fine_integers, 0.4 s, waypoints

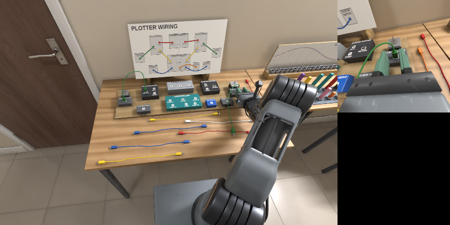R 608 -302 71, 98 0 -20, 0 -100 0, 27. Base. Head -7 52. Camera 16 158 693, 62 -7 -78, -11 -99 0
60800,-30211,7096,24280,43,19873,2676,0,0,0,-1135,8990

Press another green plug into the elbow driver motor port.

54446,-28596,11469,27457,628,19104,2676,0,0,-5,-1133,8991
